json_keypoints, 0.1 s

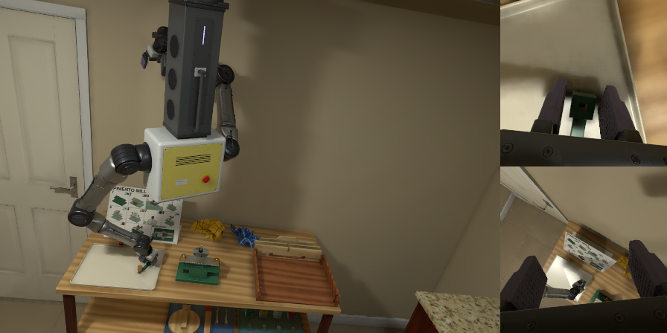R 450 -10 997, 58 5 -81, 14 -99 4, 94. L 152 75 24, 23 -35 -91, -84 -54 0, 39. Base. Camera -1229 585 1315, 72 -56 -42, -55 -82 16
{"right": {"points": [380.7, -15.0, 1094.8, 442.4, 46.9, 994.8, 458.0, -66.0, 999.6]}, "left": {"points": [124.1, 117.0, 133.0, 127.0, 58.8, 24.1, 176.5, 90.6, 24.3]}, "base": [0.0, 0.0, 0.000]}

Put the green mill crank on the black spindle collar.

{"right": {"points": [380.6, -15.0, 1095.0, 442.4, 46.9, 995.0, 457.9, -65.9, 999.8]}, "left": {"points": [124.1, 117.0, 133.3, 143.3, 69.3, 24.4, 160.2, 80.0, 24.5]}, "base": [-0.1, -0.1, 0.000]}
